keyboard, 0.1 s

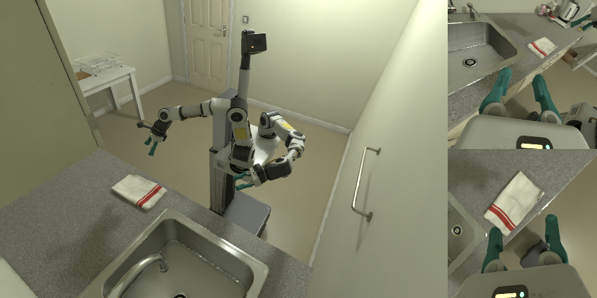R -333 714 824, -50 83 -24, -44 0 90, 72. L 82 724 628, -93 35 -13, -16 -4 99, 36. Camera 1837, 2 65 76, 100 -3 0

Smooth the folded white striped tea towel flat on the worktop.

esc
